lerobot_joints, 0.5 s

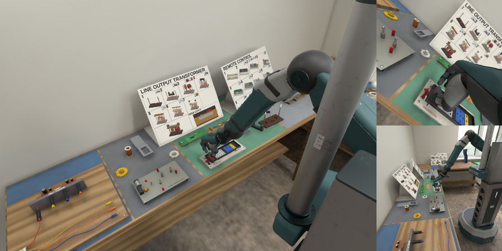R joints -90 49 101 -8 5, 43 611 50, -6 3 -100, 8 100 2, 0, tips 17 36 106, 18 58 108, 6 44 74. Torso joints 646. Base. Camera -454 69 785, 47 64 -61, 77 -63 -6
{"j1.pos": -89.9, "j2.pos": 49.4, "j3.pos": 100.6, "j4.pos": -8.4, "j5.pos": 5.4, "grip.pos": 0, "thumb_x.pos": 17.2, "thumb_y.pos": 36.3, "thumb_z.pos": 106.0, "index_x.pos": 18.3, "index_y.pos": 57.9, "index_z.pos": 107.8, "middle_x.pos": 6.2, "middle_y.pos": 43.5, "middle_z.pos": 73.8, "t1.pos": 646.4, "forward.pos": 0.0, "left.pos": 0.0, "turn_left.pos": 0.0}

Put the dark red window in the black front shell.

{"j1.pos": -90.4, "j2.pos": 49.5, "j3.pos": 102.2, "j4.pos": -9.4, "j5.pos": 7.6, "grip.pos": 17, "thumb_x.pos": 17.2, "thumb_y.pos": 25.3, "thumb_z.pos": 107.0, "index_x.pos": 17.3, "index_y.pos": 68.9, "index_z.pos": 107.8, "middle_x.pos": 6.1, "middle_y.pos": 43.0, "middle_z.pos": 73.5, "t1.pos": 646.4, "forward.pos": 0.1, "left.pos": 0.0, "turn_left.pos": 0.0}
